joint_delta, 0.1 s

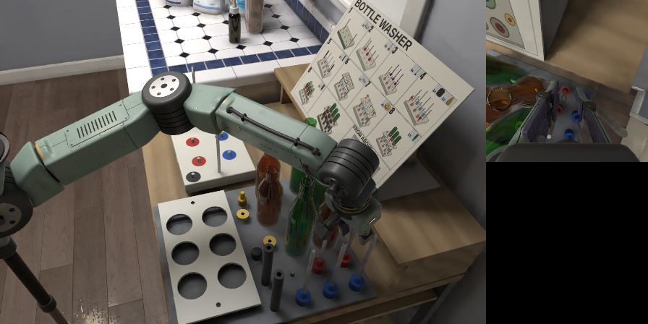R joints -18 104 90 74 -83 -90 -77, 874 -177 928, 33 13 -94, 35 -93 0, 28. Torso joints 615. Base. Camera 527 -566 1582, 20 68 -70, 96 -27 1

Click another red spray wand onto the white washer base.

R497493509500504512501500 B500500500
